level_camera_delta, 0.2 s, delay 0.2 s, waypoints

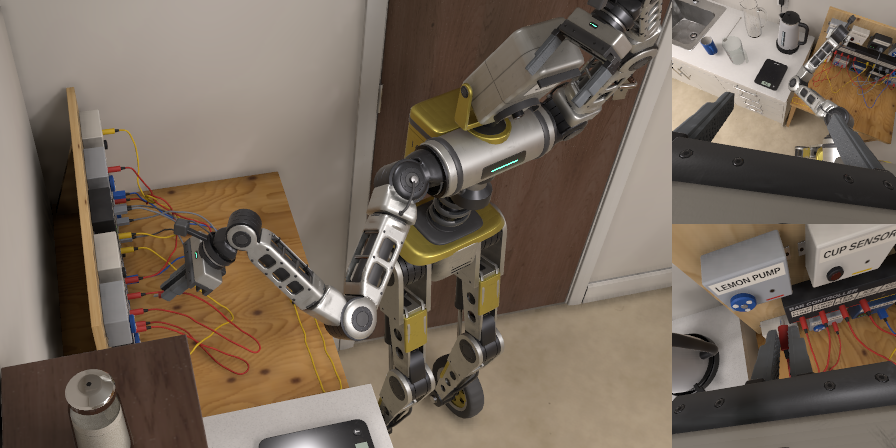R -260 1353 1133, -70 70 -13, -19 -1 98, 12. L 412 911 1242, -61 66 -43, -48 12 87, 110. Base. Camera 1646, 3 71 70, 100 -5 0

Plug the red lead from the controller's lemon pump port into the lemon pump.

R474509493499492500489 L500500500 B500500500
